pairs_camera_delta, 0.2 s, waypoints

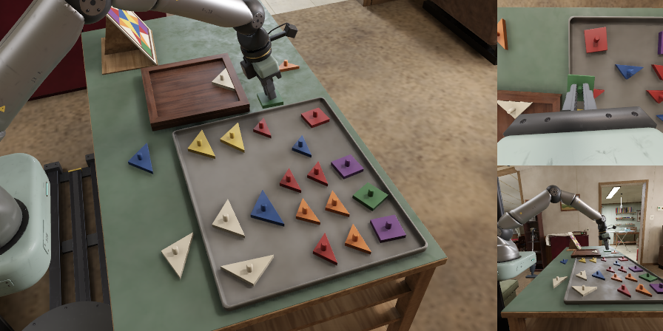R 53 -182 1169, 25 61 75, 39 64 -66, 11. Base. Camera 800, -5 -70 -71

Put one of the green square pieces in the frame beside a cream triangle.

position x=-35 y=-18 z=+17 rotation rx=+0.0 ry=-0.1 rz=+0.1 grip=-11 | base forward=+0 left=+1 turn_left=+0.0
